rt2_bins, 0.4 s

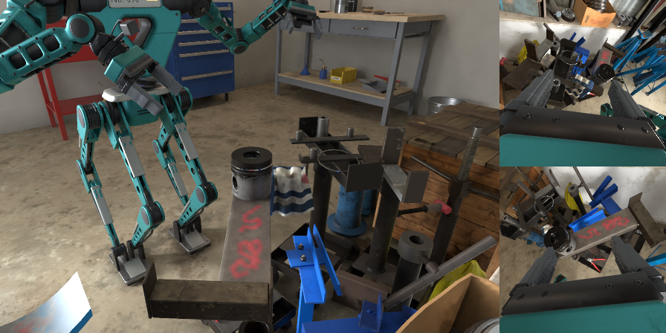R 454 -107 803, 52 53 -67, 59 -79 -17, 94. L 315 491 901, 71 -48 -52, -46 -87 19, 94. Camera 1138 -429 1000, -69 57 -45, 63 77 0

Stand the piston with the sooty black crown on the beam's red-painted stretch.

0 128 131 126 127 127 132 0 130 122 123 131 128 126 0
